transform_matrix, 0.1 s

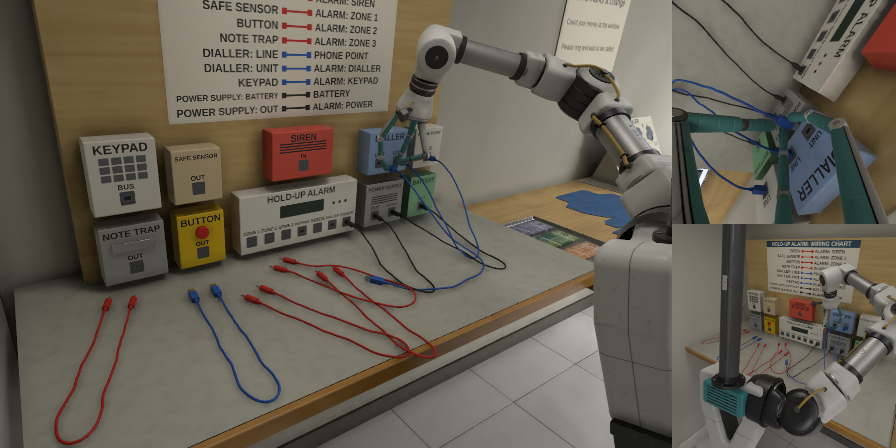R 691 -137 194, 33 -5 -94, 93 -13 34, 17, tips 0 -19 167, 12 6 201, -11 5 201. Base. Camera -26 717 495, 67 -63 -39, -67 -74 5
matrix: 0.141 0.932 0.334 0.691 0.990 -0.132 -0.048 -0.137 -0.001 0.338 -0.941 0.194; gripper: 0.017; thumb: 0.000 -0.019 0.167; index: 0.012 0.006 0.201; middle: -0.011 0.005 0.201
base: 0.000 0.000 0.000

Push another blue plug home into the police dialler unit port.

matrix: 0.142 0.930 0.339 0.694 0.990 -0.132 -0.051 -0.138 -0.002 0.343 -0.939 0.194; gripper: 0.002; index: -0.003 0.004 0.197; middle: 0.003 0.004 0.197
